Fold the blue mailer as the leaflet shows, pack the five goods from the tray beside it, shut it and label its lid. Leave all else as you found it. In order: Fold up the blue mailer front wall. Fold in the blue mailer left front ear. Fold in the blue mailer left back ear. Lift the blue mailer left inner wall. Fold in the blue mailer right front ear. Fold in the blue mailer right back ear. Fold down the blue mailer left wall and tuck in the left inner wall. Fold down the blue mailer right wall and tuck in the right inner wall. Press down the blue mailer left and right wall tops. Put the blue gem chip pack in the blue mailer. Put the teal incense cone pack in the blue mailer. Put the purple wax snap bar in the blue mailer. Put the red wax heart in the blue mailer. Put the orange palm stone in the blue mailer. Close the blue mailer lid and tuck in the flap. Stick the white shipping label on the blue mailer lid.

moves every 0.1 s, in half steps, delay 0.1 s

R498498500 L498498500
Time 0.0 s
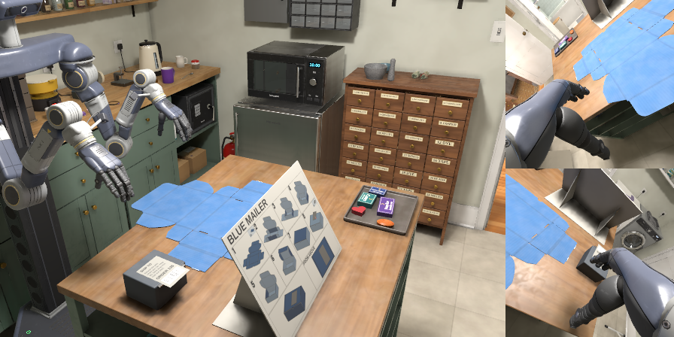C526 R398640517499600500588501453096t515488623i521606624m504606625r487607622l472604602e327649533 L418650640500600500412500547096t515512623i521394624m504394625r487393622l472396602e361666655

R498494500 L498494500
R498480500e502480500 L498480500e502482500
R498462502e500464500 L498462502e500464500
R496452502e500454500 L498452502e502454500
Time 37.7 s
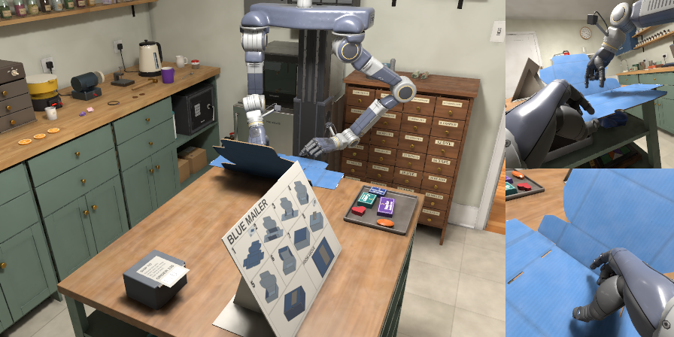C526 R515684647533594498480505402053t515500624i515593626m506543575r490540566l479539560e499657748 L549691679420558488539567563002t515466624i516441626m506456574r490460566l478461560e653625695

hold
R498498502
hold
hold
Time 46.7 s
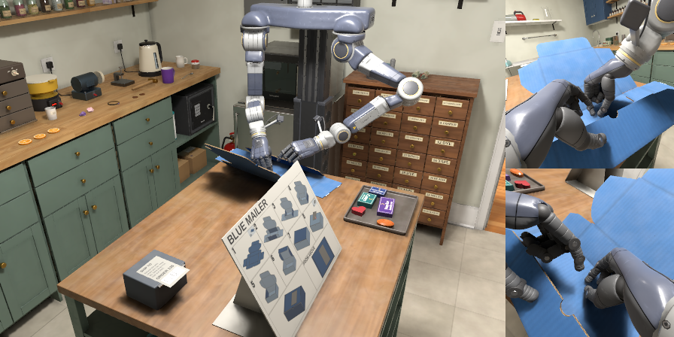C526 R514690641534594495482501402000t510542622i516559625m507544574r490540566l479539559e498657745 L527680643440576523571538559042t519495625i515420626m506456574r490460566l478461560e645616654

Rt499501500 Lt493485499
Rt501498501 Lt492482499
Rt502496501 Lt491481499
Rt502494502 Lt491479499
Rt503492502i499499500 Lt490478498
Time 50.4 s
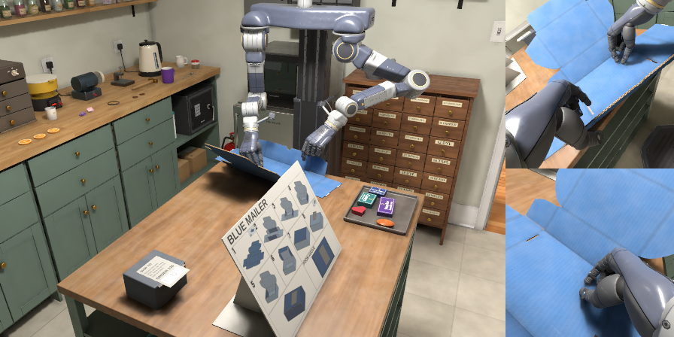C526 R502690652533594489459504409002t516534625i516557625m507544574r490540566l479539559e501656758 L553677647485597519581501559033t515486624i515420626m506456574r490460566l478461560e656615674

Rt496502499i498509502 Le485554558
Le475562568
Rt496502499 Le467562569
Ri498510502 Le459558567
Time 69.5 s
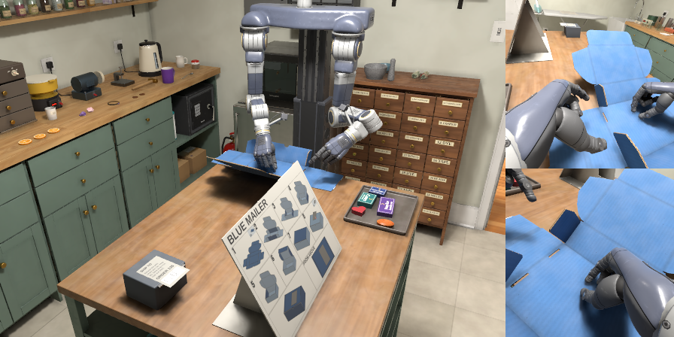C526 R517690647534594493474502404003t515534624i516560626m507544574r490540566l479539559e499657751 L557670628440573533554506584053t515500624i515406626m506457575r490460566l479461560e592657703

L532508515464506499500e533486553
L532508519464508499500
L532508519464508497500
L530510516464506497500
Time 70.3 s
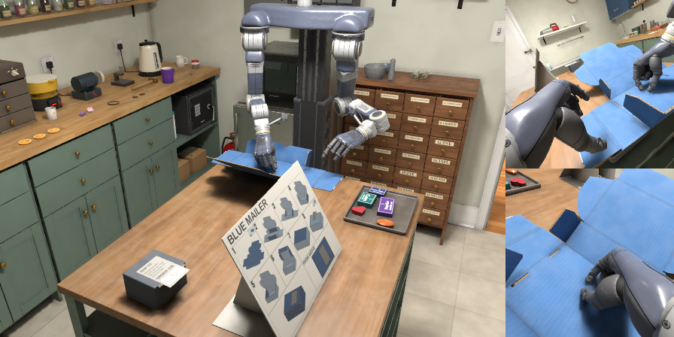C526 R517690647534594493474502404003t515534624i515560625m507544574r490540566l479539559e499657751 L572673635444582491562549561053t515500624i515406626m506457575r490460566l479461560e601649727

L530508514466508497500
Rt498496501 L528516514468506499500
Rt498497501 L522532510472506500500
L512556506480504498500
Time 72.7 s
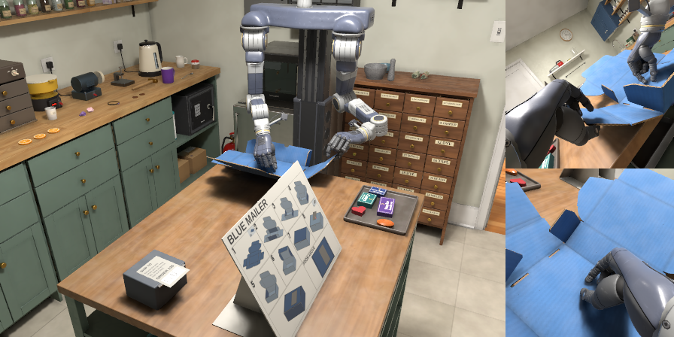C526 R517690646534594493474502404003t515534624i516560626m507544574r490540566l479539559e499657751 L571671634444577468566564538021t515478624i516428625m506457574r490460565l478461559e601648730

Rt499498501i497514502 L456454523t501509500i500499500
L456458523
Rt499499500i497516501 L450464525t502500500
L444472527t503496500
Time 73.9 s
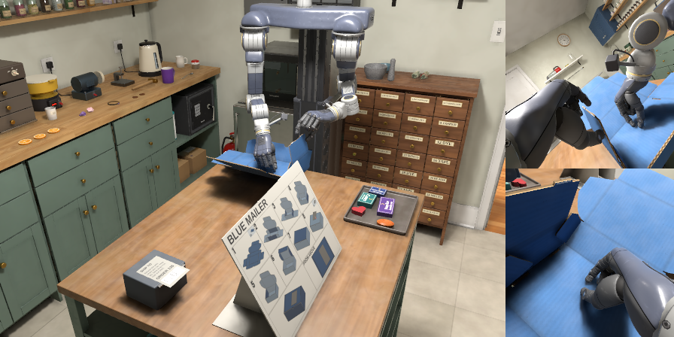C526 R517690647534594493474502404003t515534624i515561625m507544574r490540566l479539559e499657751 L547656648444576468566564538031t516485624i515421625m506457574r490460566l479461559e605635746

L571514469t500499500
Ri498511502 L574524479t499500500
L578534485t499501500
L576536489t499502500
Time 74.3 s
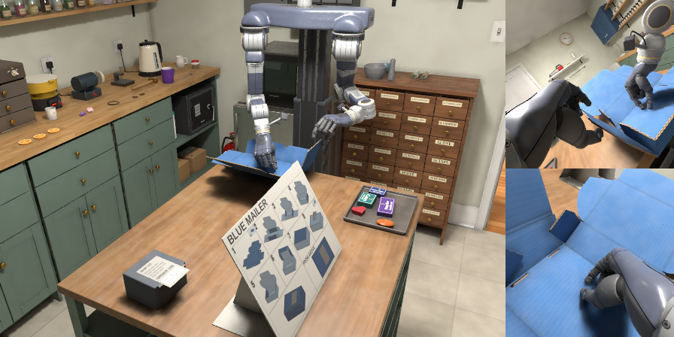C526 R517690646534594493474502404003t515534625i516559626m507544574r490540566l479539559e499657751 L563659643444576468566565538029t516483624i515421625m506457574r490460566l479461559e602641741

L548524493
L516512494
Lt500501500
hold
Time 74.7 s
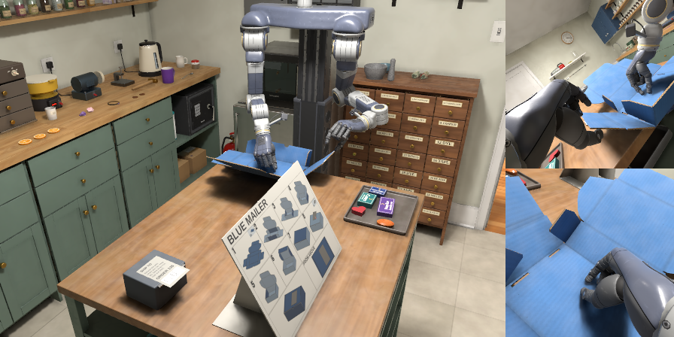C526 R517690647534594493474502404003t515534625i516560626m507544574r490540566l479539559e499657751 L574663642444576468566565538031t515485624i515421626m506457574r490460566l479461559e601643737

R502538508t499495500i497514502 L496500496502502498500t500497500i500503500
R502506508t499485500i497524500 L480494500510506490500t500488500i500512500
R502468512t500473499i498535498 L462486503520512482500i500512500
R490430518502500500500t500473499i499543494 L456478507524514478500t499489500i500513500
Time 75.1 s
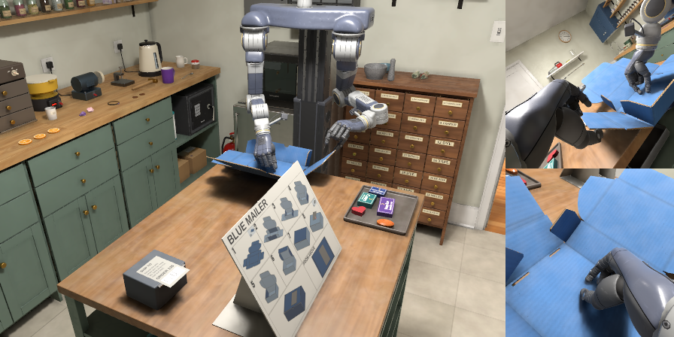C526 R517689648534594496474505404018t514526625i514574627m507544574r490540566l479539559e499658751 L571663642447581474570559539021t515479624i515428626m506457574r490460566l479461559e604644736

R477410532t501478499i502520497 L458474511524514478500t500490500i500506500
R467418547498502496500t500488500i501502501 L458476511524514478500t500495500i501506500
R463432557494504492500i501491503 L454480509524510480500t500497500i500505500
R457454563490508486500 L444490507524500482500t500498499i500504499
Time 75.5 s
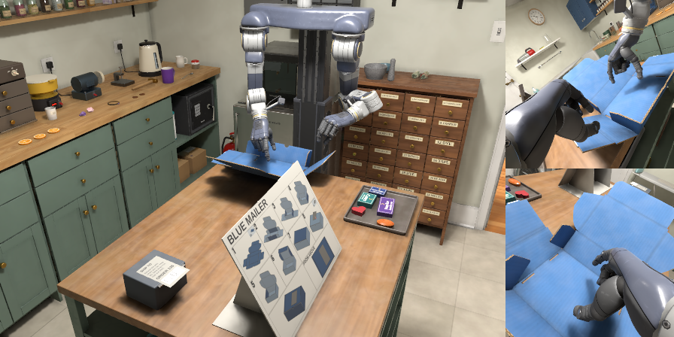C526 R512671655535593494473504404056t515500624i515599624m506544574r490540566l479539559e500657755 L562658644459591495583539540006t515468624i516437626m506457574r490460566l479461559e606650723

R455476565488512482500 L434500507522492484500t501487496i502514495m500500498r500500498l500500499
R453490567484516478500 L426510507522484486500t500498499i501504499m500500499r500499500l501500500
R453494569482518476500i500499500 L420520507520476488500t501491497i502510497m500500498r500500498l500500499
R451496571480518476500 L418526507520474488500t502486494i503514494m500500497r500500497l501500497
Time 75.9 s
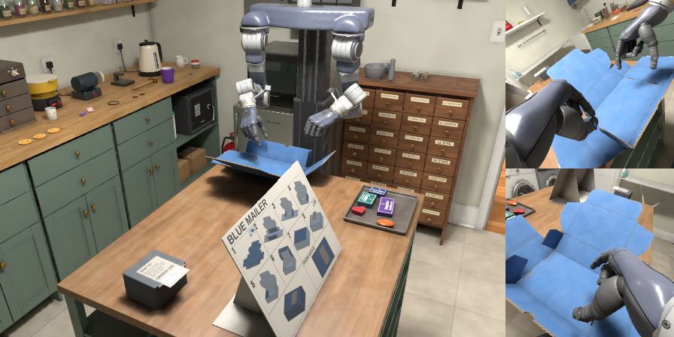C526 R503666668547586480463499407054t515500624i515594625m506544574r490540566l479539559e510651775 L547659646470595510583521552000t516462622i517446623m506456573r490460565l479461559e607653716

R449498569480518474500 L418530507518476490500t502483493i503517492r500500497
R449498567480518474500 L416542507518480490500t499506503i497491503m500500502r500500502l500500502
R449498565482518476500 L416554507518484492500i498491503r500500502l500500502
R449510561484516480500 L418564509518488492500i498492503r500500502
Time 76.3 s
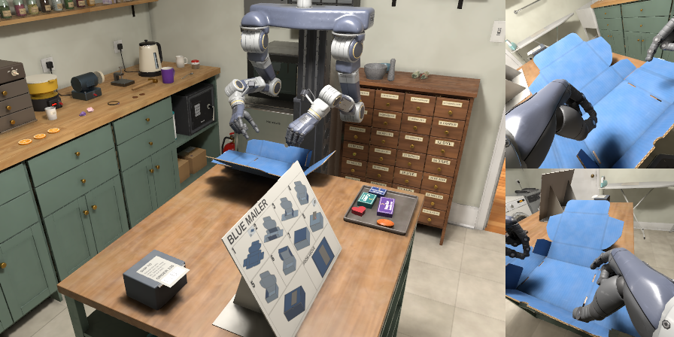C526 R492665683558572462450494414054t515500624i515593625m506544574r490540566l479539559e522641787 L529667648475595519574506567000t515461623i517447624m506457572r490460564l479461558e604655707

R451526557488512484500 L426564511516492492500i499496501r500500501l500500501
R451552549492506490500 L454542509i499499500
R453568541 L484516504502500500500
R472548526498500498500 L500502502
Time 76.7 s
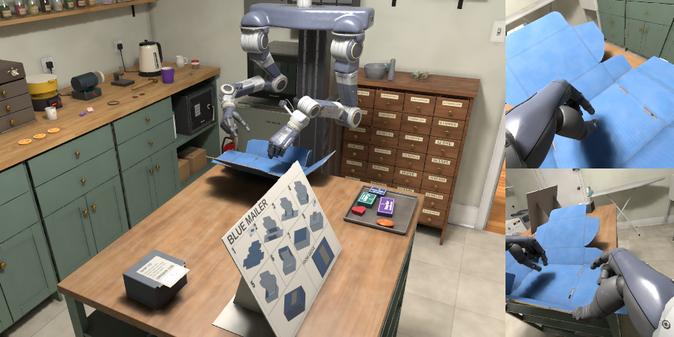C526 R481673694561563452443493418054t515500624i515593625m506544574r490540566l479539559e524641786 L515678649478594527571496570002t515466625i516441626m506456574r490460566l478461559e600657702

R492518508
R502502500
hold
hold
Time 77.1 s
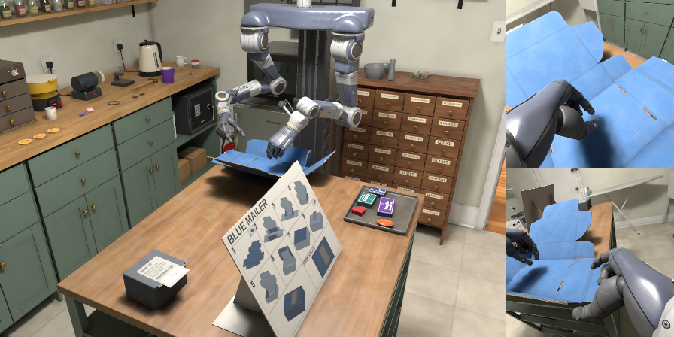C526 R478677696562562451443492418054t515500624i515593625m506544574r490540566l479539559e524642785 L515678650478594527571496570002t515466625i516441626m506456574r490460566l478461560e600657702

hold
L502500502
R504502502 L504498504
hold
R502500500 L504498504
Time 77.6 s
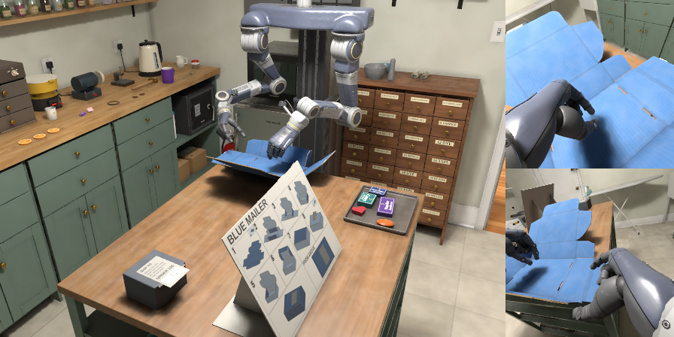C526 R479677696562562452443493418054t515500624i515593625m506544574r490540566l479539559e524641785 L516677650478594527571497570002t515466625i516441626m506456574r490460566l478461560e600657702

hold
hold
R506524496 L500528502
R510544492 L500554504
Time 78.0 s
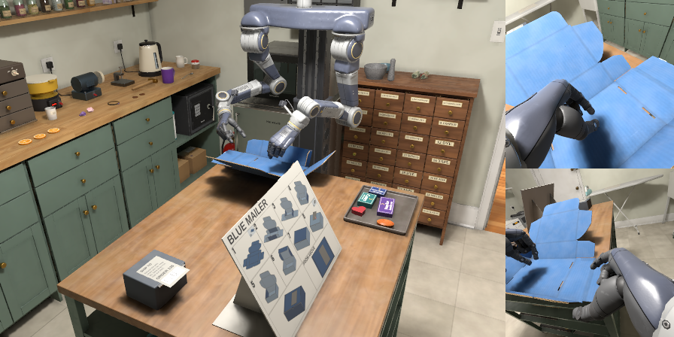C526 R479677696562562452443493418054t515500624i515593625m506544574r490540566l479539559e524642785 L516677650478594527571497570002t515466625i516441626m506456574r490460566l478461560e600656703

R516544488500502500500 L500558502
R522532486 L500550500500500500500
R528518482e502492510 L500538500
R528504476 L500526500
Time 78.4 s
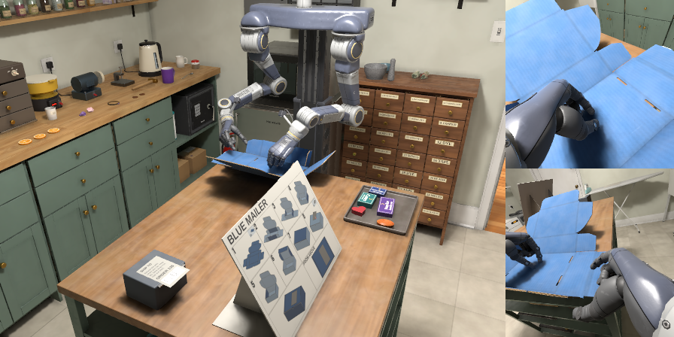C526 R482686693562562451443493419054t515500624i515593625m506544574r490540566l479539559e524642784 L516689650478594527571496570002t515466625i516441626m506456574r490460566l478461560e603656704

R517498468 L504528502
R501496458 L504532502i499498501
R489494448 Lt499500500i499497501
R483492442t500501500
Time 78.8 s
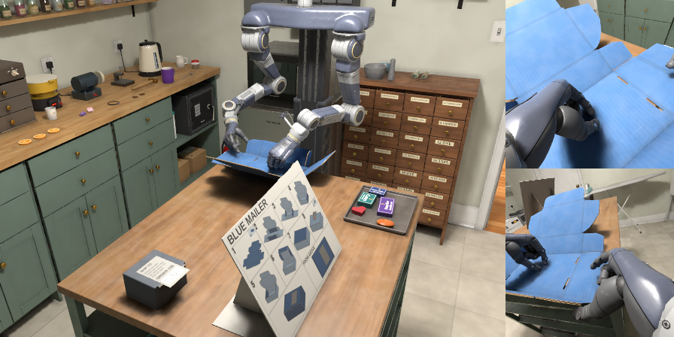C526 R486686687561562451442492419054t515500624i515593625m506544574r490540566l479539559e523642784 L516690650477594526571498570002t516466624i516442625m506456574r490460566l478461560e603656705

R487492440
R499494442t501502500 Li499496501
R519494444 Lt498499500i498495501
R533492451502502502500
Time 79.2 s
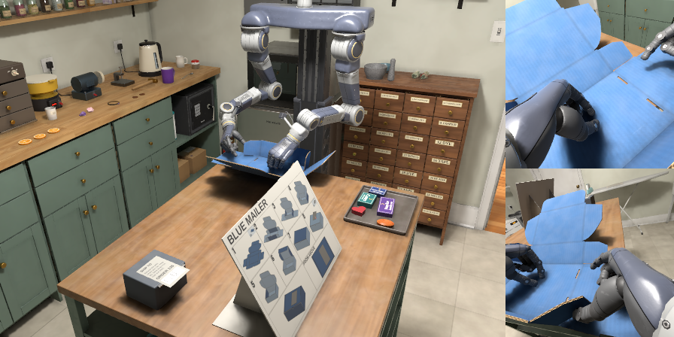C526 R484684675562562451443493418054t514499624i515593625m506544574r490540566l479539559e517648778 L516690650477594526571498570002t516467624i516443625m506456574r490460566l478461560e603656705

R545490463504502506500t501501501 Li498494501
R552492477506502510500
R556496493508502512500t502501501 L504532502t498498500i498493501
R558502505510502512500
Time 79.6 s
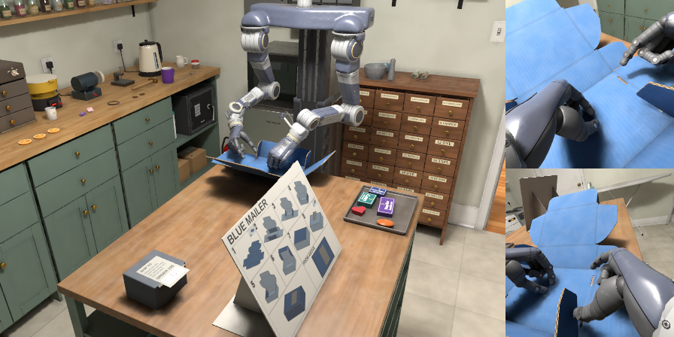C526 R493683667558566452442492419053t514500624i515593625m506544574r490540566l479539559e516648779 L515690650477594527571498570002t516467624i516442625m506456574r490460566l478461560e603656704

R556510513510502512500t503500500 Li498493501
R544514517508502510500
R494498502500500498500
R442480485492498486500t500497499 Lt498498500i499495501
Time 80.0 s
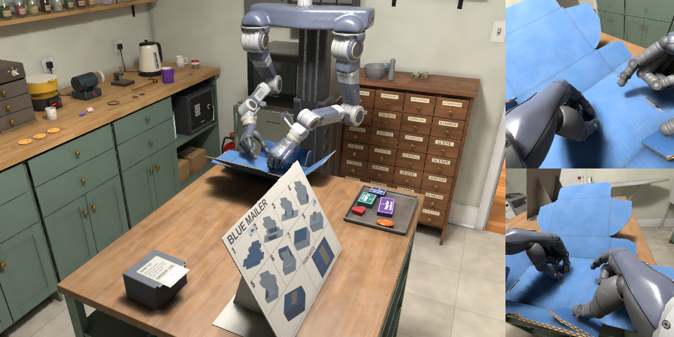C526 R504684670551574456442492419050t516504625i515593625m506544574r490540566l479539559e520643786 L516690650477594527571497570002t516466624i516441625m506456574r490460566l478461560e603656704

R416476491488498482500t500496499 Lt499494498i500503499m500500499r500500499l500500499
R414478505488498486500t499498499 Lt500489496i501509497m500500497r500500497l501500497
R412476509496498492500t499499500 L502532502t500485495i502513496
R410478504506496498500 Lt500481494i502514495m500500497r500500497l501499497
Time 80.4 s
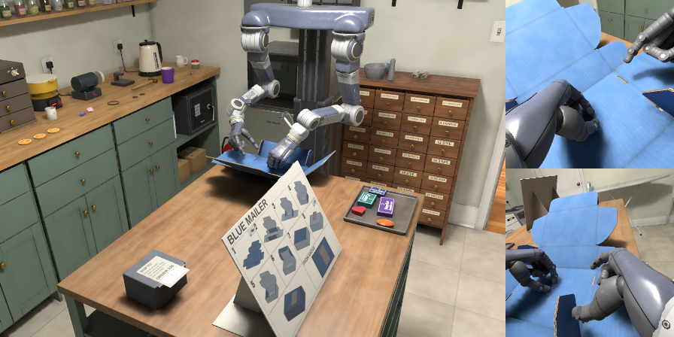C526 R490679670559565452442492419054t516500624i515593625m506544574r490540566l479539559e515647780 L516690650477594527571497570001t517466624i516443624m506456573r490460565l478461559e603656704

R422492487518494504500 Lt500480493i502511495m500500497r500500497l501499497
R437506469526494508500 Lt499483494i501507497m500500497r500500497
R443518461532494511500 Lt496505502i498489504m500500502r500500502l500501504
R447522459534492511500 Lm500499503l500501505
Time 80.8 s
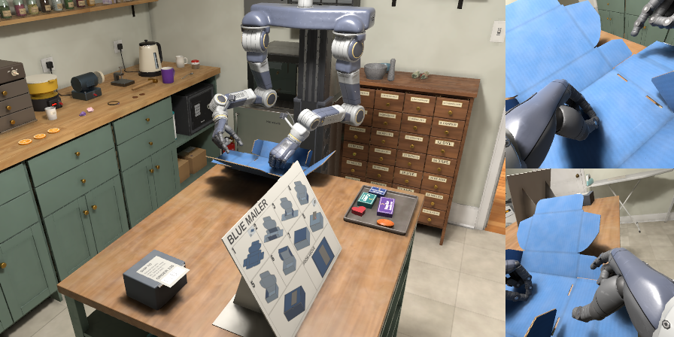C526 R474677668560570461445500416054t516500624i515593625m506544574r490540566l479539559e509654765 L517690650478594527571497570000t519460622i517451622m506456569r490460561l479460555e603656705

R453522461534492511500 Lt494510503
R463522465530494510500 Lt494510503i499491503m500500502r500500502
R493528468518496508500 Lt493510503i498490503r500500502
R522528472506498502500 Lt492511503i498489503
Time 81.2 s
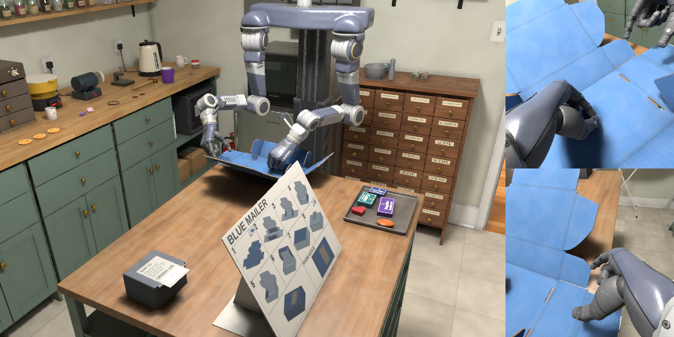C526 R464682661556581483449517415054t516500624i515593625m506544574r490540566l479539559e501657744 L515690649477594526571498570000t518461623i517447623m506455572r490460564l479461559e603656705

R536506491498500494500 L504530508502502496500t492512502i498488503m500500501
R536480509492504488500 Lt491513502i498488503
R532472519486504480500 L506530506t491514502i498487503
R530476524484504472500 Lt491515502i498486503
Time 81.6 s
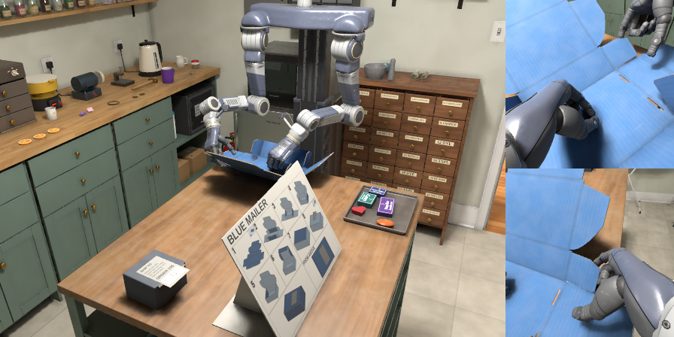C526 R470683659558579483450519416054t516500624i515594625m506544574r490540566l479539559e502657746 L515690649477594527571498570000t518462623i516446624m507456574r490460566l479461560e603656704

R532482523484506472500 Lt490515502i497485503
R538486517484506476500i501499501 Lt490516502i498484503
R548490509490502484500 Lt489516503i497483504
R560494497496498494500i502497501 Lt489517503i497483504
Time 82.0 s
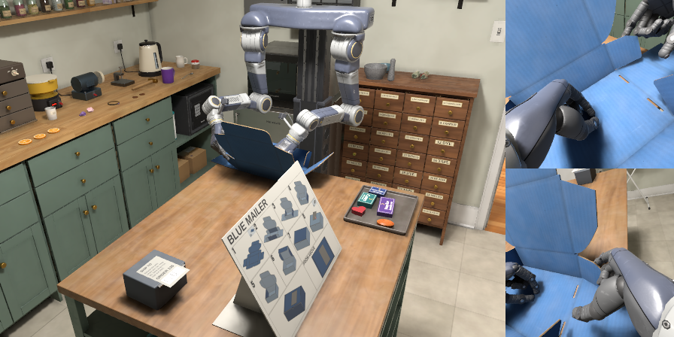C526 R477678663571564471449518416055t516500624i514596625m507543574r490540566l479539559e505657755 L515690649477594527571498570000t517462623i516444624m507456574r490460566l479461560e603656704

R560502477500496506500i502495501 Lt490518503
R553508461500496516500i502495501 Li497483503
R549518453502494524500 Lt490519502i497483503
R541526451502496528500i502498500 Lt491520502i498483503
